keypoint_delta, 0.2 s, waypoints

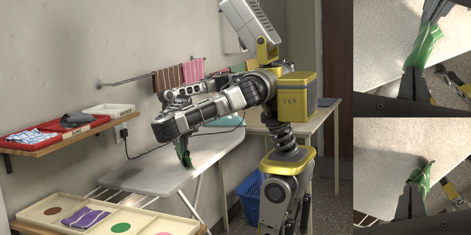R -56 523 1696, 10 98 -19, 93 -2 38, 2. L -23 522 1604, -8 97 23, 91 -3 41, 2. Base. Camera 1513, -2 24 97, 99 10 0

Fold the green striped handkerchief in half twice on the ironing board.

R505474495502499498491501500 L526473505476501491488499490 B499500500
